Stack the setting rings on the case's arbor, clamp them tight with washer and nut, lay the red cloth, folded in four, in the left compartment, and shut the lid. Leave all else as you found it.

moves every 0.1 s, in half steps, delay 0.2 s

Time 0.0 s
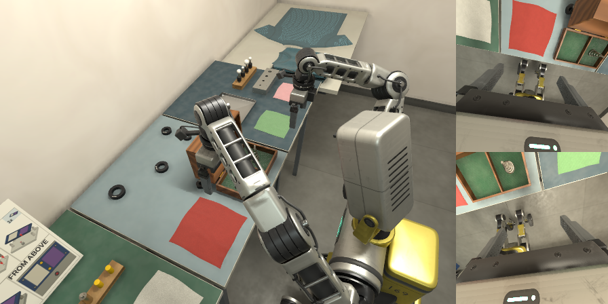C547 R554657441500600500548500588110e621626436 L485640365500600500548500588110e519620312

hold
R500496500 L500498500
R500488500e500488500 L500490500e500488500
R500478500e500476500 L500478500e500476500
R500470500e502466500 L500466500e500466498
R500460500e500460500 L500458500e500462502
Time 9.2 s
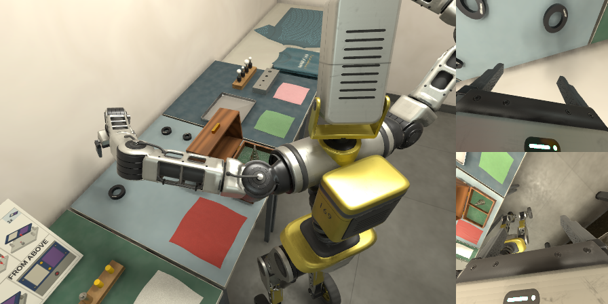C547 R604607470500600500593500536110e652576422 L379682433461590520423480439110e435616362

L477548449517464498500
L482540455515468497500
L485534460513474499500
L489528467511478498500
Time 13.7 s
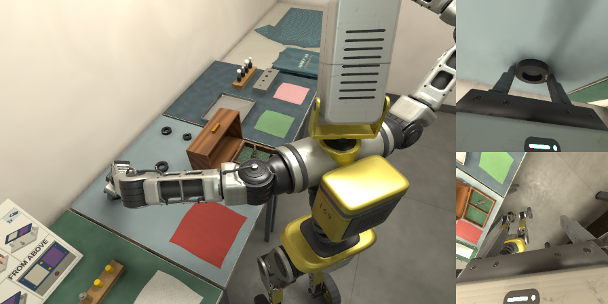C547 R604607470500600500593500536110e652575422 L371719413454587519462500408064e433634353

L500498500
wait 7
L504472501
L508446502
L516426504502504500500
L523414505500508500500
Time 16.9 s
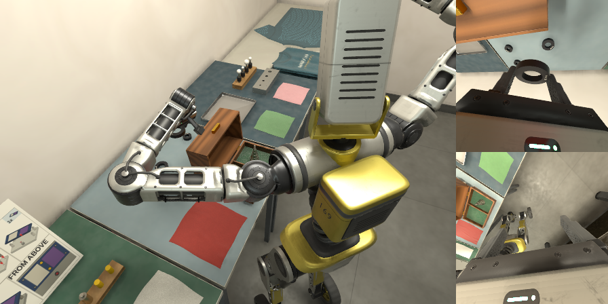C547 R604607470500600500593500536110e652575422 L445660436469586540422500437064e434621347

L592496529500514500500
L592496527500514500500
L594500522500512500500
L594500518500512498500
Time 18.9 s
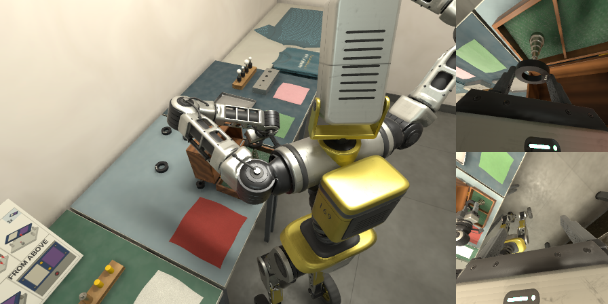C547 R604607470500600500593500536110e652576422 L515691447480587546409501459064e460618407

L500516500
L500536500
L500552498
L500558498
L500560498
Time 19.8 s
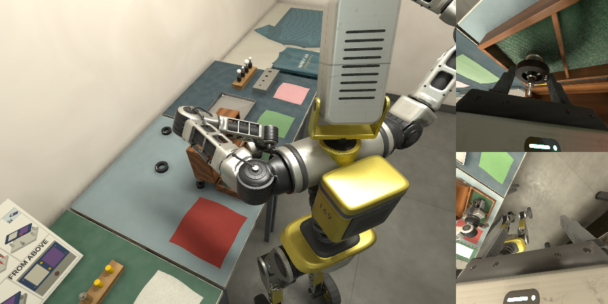C547 R604607470500600500593500536110e652575422 L515708447480587546409500459064e462630410

L500502500
hold
hold
hold
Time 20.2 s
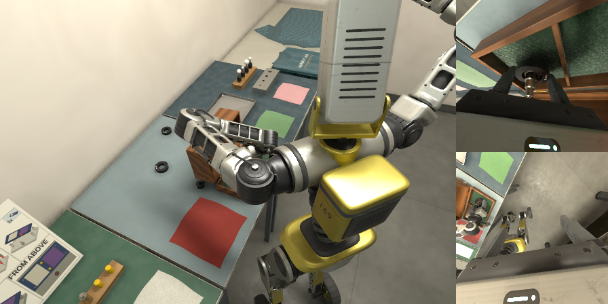C547 R604607470500600500593500536110e652575422 L515712447480587546409500459064e462632411

L500502500
L500506502
L500508502
L500508500
L500510500
L500510500
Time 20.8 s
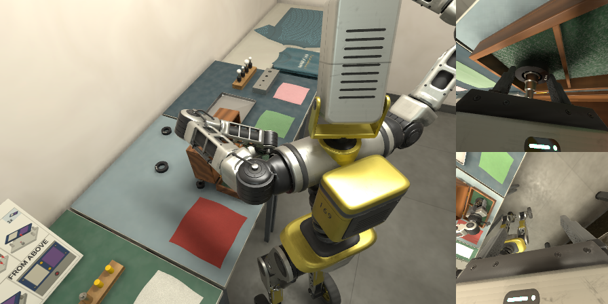C547 R604607470500600500593500536110e652575422 L515714447480587546409500459064e462633411

L500506500
L500506500
L500506500
L498506500
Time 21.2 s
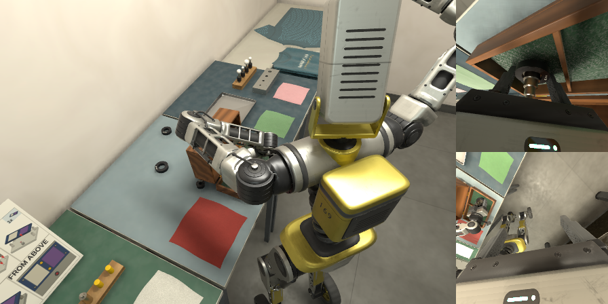C547 R604607470500600500593500536110e652575422 L515716447480587546409501459064e463635411

L498506500
L498508500500500500500
L500500500
hold
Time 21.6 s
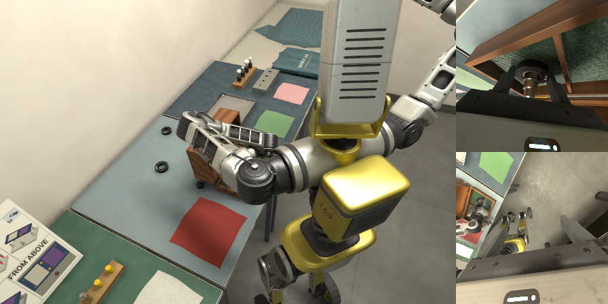C547 R604607469500600500593500536110e652575422 L515716447479586546409500459064e463635411

hold
hold
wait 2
L498500500500500500516
hold
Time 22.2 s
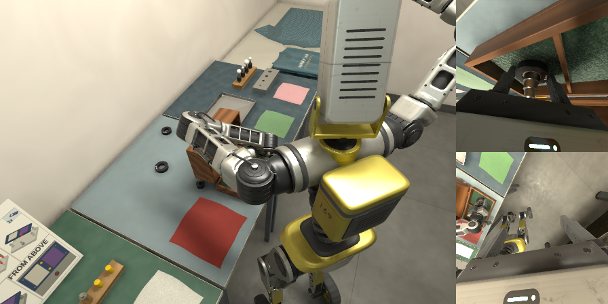C547 R604607470500600500593500536110e652575422 L515716447479586546409500459064e463635411

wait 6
L500502500
hold
hold
L502478502
L502452502
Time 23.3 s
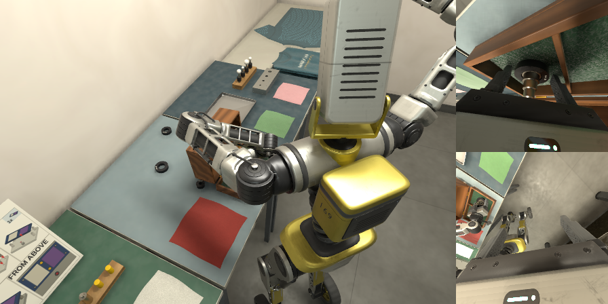C547 R604607470500600500593500536110e652575422 L515716447479586546409500459080e463636411

L502426500
L500412500e488440489
L500406500e492436488
L500406500e491438484
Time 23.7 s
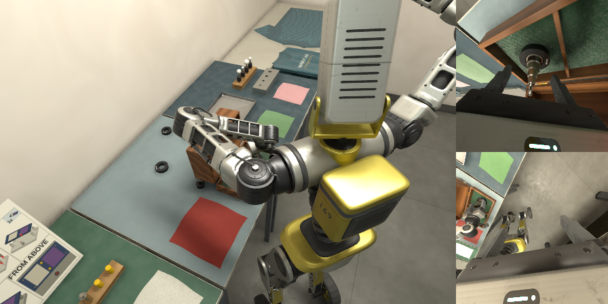C547 R604607470500600500593500536110e652575422 L515704447480586546409500459080e461630410

L496408501e488442479
L490408500e486446472
L484408500e481448465
L475414500
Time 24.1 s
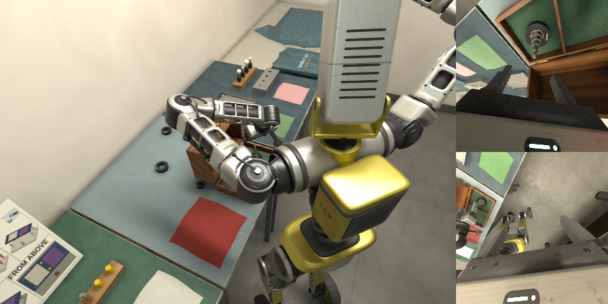C547 R604607470500600500593500536110e652575422 L514683447480586546409500459080e459616406

L457426500498502500500
L439440498
L423454497500502500500
L413468496502504502500
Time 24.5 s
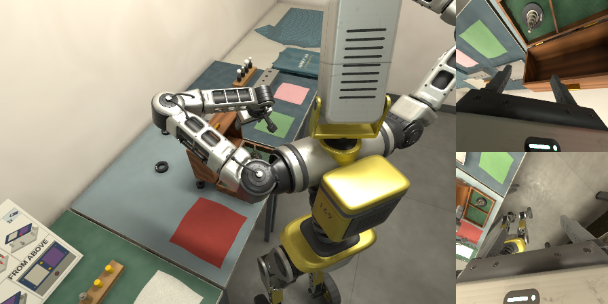C547 R604607470500600500593500536110e652575422 L507665447480587546408500460080e453607397

L409478495500504500500e454516415
L407484495500504500500e462516415
L407490495
L407498493500504502500
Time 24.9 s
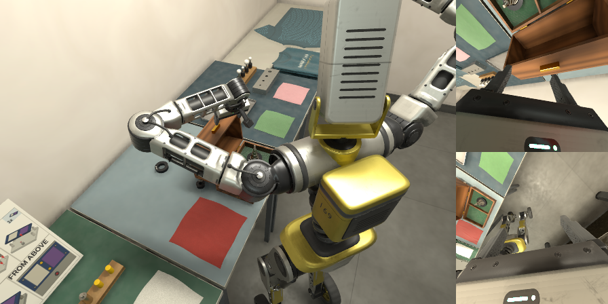C547 R604607470500600500593500536110e652575422 L487658446482587546407500463080e442608379

L407502493500506500500
L407506493500508500500
L410508492500508502500
L410510492500508502500
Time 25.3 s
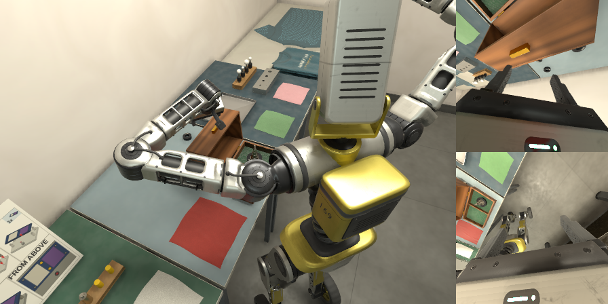C547 R604607470500600500593500536110e652575422 L467658445484587547406501466080e435615361

L409512493500508500500
L407516493500508500500
L409522493500508500500
L415528497500508500500
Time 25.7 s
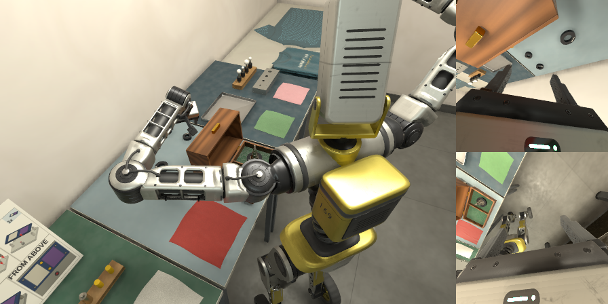C547 R604607470500600500593500536110e652575422 L446660443487587548404500473080e434621349

L422542501502508502500
L431556505502506502500
L443570507500504500500e501502506
L453580508500504500500e497506512
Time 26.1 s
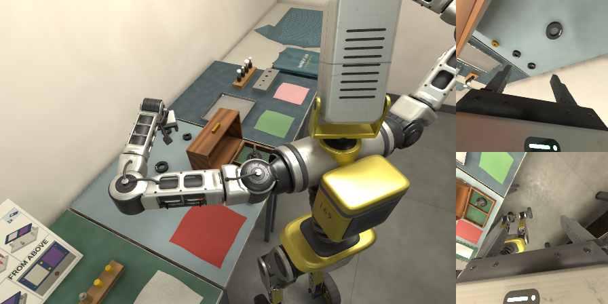C547 R604607470500600500593500536110e652575422 L428669443489587549402500479080e434625344

L464584506e499512514
L472590504500502500500
L476590505
L483588504500502502500
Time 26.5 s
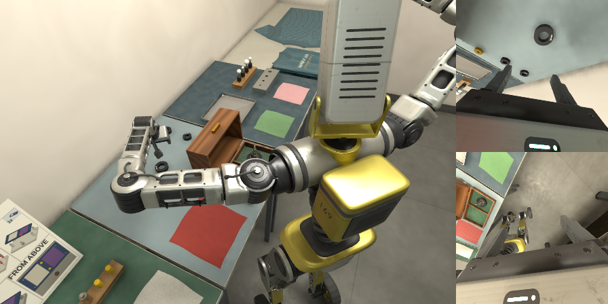C547 R604607470500600500593500536110e652575422 L418687444491587549402500481080e434627346

L489568504
L493544503502502500500
L498520502
L500506500500500500500
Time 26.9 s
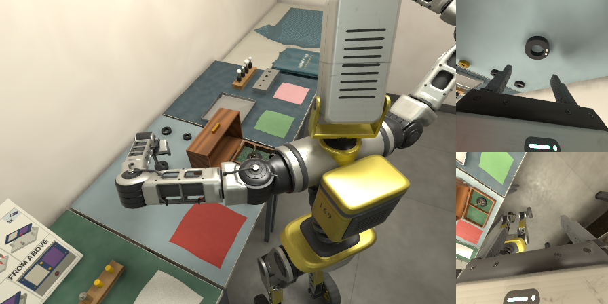C547 R604607470500600500593500536110e652575422 L414703445491587549402500483080e433631352

hold
hold
L500510500500500500503
L500522500500500500496
L500532498
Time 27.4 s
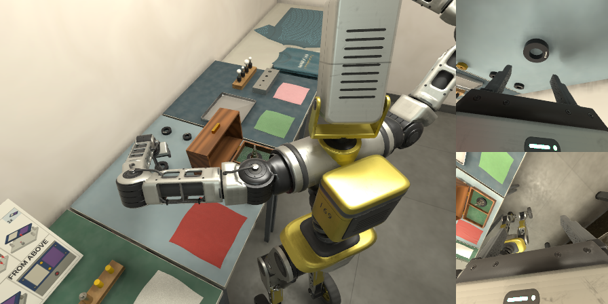C547 R604607470500600500593500536110e652575422 L414705445491586549401500483080e433631352

L498538498
L498540498
L498540498500500500497
L498530498500500500507
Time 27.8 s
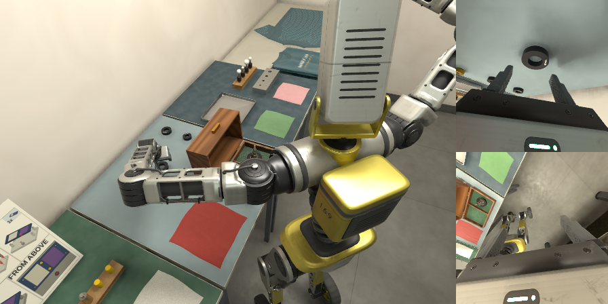C547 R604607470500600500593500536110e652575422 L414712445491587549401500483076e433633354

L498520498
hold
hold
L500500500
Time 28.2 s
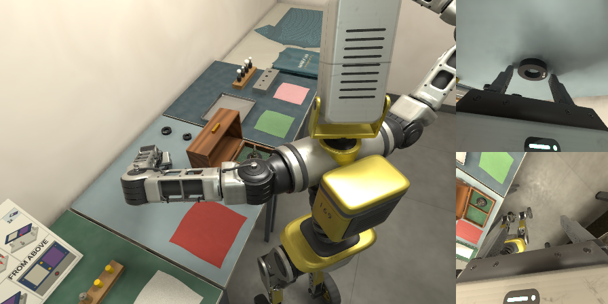C547 R604607470500600500593500536110e652575422 L414718444491586549401500483073e434636356

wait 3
L500500500500500500460
L500500500500500500460
L500500500500500500460
L500500500500500500490
